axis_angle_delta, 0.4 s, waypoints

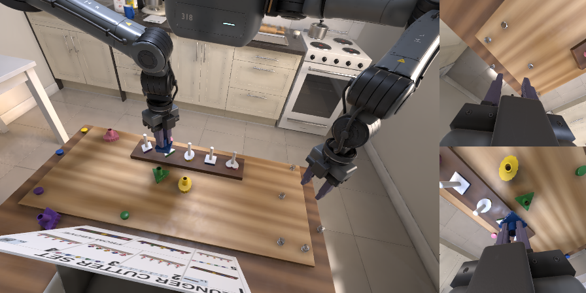R 354 -74 133, 0 0 -100, 85 -53 0, 17. L 444 383 158, 0 0 -100, -77 -64 0, 42. Base. Camera 828 133 604, -73 -4 -69, -16 98 11

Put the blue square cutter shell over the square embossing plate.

right position: -4.4 14.9 1.8; rotation: 0.04 0.03 -1.00 4.1; gripper: 0.9
left position: 0.0 0.0 0.0; rotation: -0.90 -0.43 -0.06 0.1
base: 0.0 0.0 0.0
